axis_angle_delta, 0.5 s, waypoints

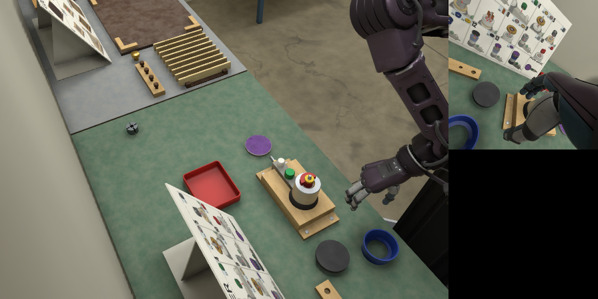R 395 -60 161, 0 2 -100, 92 -40 0, 59, tips 13 4 105, 20 76 106, 5 77 105, -9 34 55, -18 33 50. Base. Camera 873 152 861, -31 -54 -78, -87 50 0

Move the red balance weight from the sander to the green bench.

position: 5.6 -12.8 -1.4; rotation: -0.14 0.04 -0.99 9.1; gripper: 5.0; thumb: 0.0 0.3 0.0; index: 0.0 -0.4 0.0; middle: 0.0 -0.7 0.0; ring: 0.0 0.0 0.0; little: 0.0 0.0 -0.1
base: 0.0 0.0 0.0
